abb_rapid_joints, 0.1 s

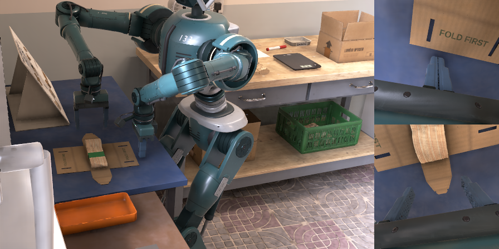R joints 100 33 -113 115 -90 70 11, 383 -105 62, 0 0 -100, 94 -35 0, 84. L joints 103 25 -126 127 -99 59 80, 304 90 17, 0 -1 -100, -35 -94 0, 0. Torso joints 355. Base. Camera 1181 1336 888, -58 -68 -44, -78 63 6
T_ROB_R: MoveAbsJ [100.4,32.8,-113.4,115.5,-89.7,70.1,11.5], vmax, fine, tool0;
T_ROB_R: g_MoveTo 84.3;
T_ROB_L: MoveAbsJ [102.9,25.0,-125.8,127.1,-99.4,58.6,80.5], vmax, fine, tool0;
T_ROB_L: g_MoveTo 0.0;
Set_torso [354.8];
Set_base [0.0,0.0,0.0];

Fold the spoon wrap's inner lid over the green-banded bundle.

T_ROB_R: MoveAbsJ [100.3,32.8,-113.3,115.6,-89.5,70.2,11.5], vmax, fine, tool0;
T_ROB_L: MoveAbsJ [102.8,25.0,-125.8,127.1,-99.4,58.6,80.5], vmax, fine, tool0;
T_ROB_L: g_MoveTo 5.0;
